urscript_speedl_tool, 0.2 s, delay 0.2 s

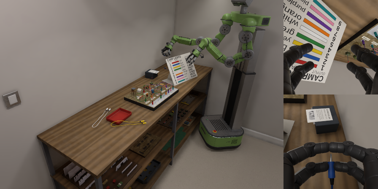R 266 703 2373, -57 68 -46, -72 -14 68, 0, tips 18 -7 129, 18 4 129, -18 12 130, -18 -11 130. L 493 668 2008, -57 82 6, -11 0 -99, 65, tips 18 42 147, 18 -39 147, -18 -39 147, -18 39 147. Base. Camera 921, 0 47 89, 100 0 0

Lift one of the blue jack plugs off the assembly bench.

speedl(in_tool([0.221, 0.037, -0.067, -0.08, 0.13, -0.33]), a=5) # right
rq_move(255) # right
set_thumb([0.000, 0.000, 0.000]) # right
set_index([0.000, 0.000, 0.000]) # right
set_middle([0.000, 0.000, 0.000]) # right
set_ring([0.000, 0.000, 0.000]) # right
speedl(in_tool([-0.001, 0.000, 0.002, 0.00, 0.00, 0.00]), a=5) # left
rq_move(150) # left
set_thumb([0.000, -0.023, -0.003]) # left
set_index([0.000, -0.010, 0.001]) # left
set_middle([0.000, -0.010, 0.001]) # left
set_ring([0.000, 0.005, 0.001]) # left
set_base([0.000, 0.000, 0.00])
